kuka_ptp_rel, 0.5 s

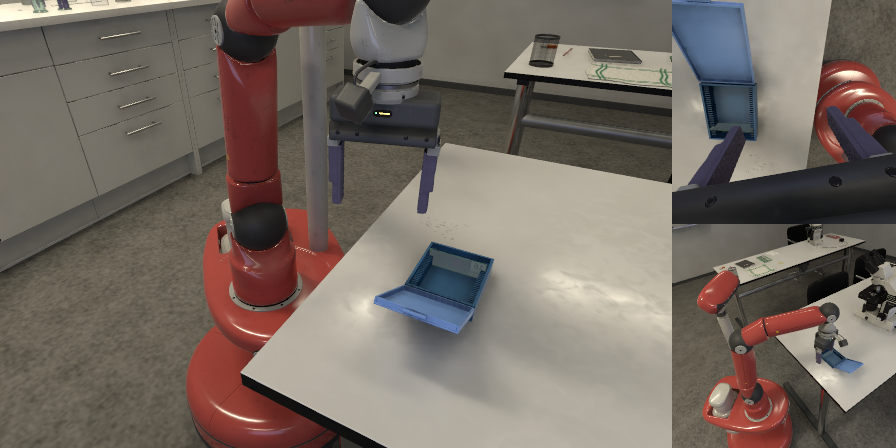R joints -4 0 15 83 0 97 47, 420 119 125, 0 -1 -100, -48 -88 1, 89. Torso joints 195. Camera 832 -52 368, -81 23 -54, 28 96 0

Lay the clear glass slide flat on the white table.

PTP_REL {A1 -8.20, A2 6.83, A3 5.52, A4 -0.53, A5 -2.44, A6 -5.71, A7 27.15}
GRIP(86.0)
